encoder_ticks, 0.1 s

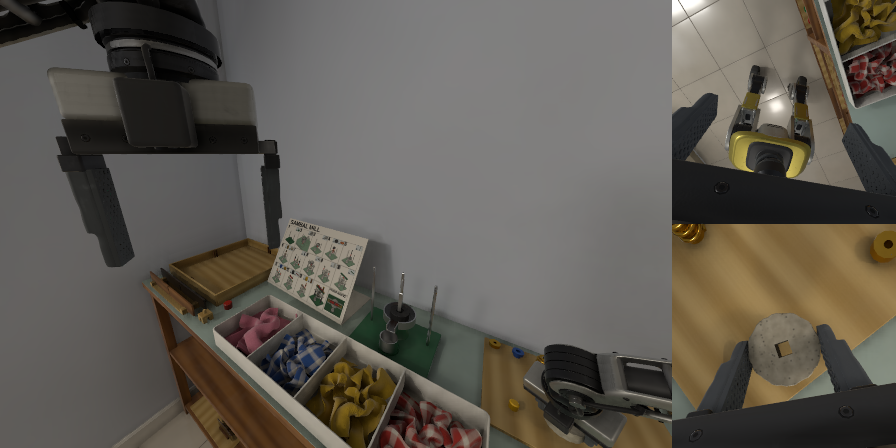R joints 81 98 -112 119 -136 73 115, 283 -535 902, 10 -49 -87, -98 -19 0, 56. L joints 124 15 -73 85 -56 115 -98, 340 31 1316, 0 0 -100, 0 -100 0, 110. Torso joints 470. Base. Camera 129 -28 1389, 91 -28 -30, -29 -96 0
2969,3166,773,3402,503,2874,3357,56,3458,2223,1212,3015,1408,3358,936,110,470,0,0,2048

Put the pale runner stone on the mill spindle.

3001,3139,837,3419,556,2951,3313,46,3458,2223,1212,3015,1408,3358,936,110,470,0,0,2048
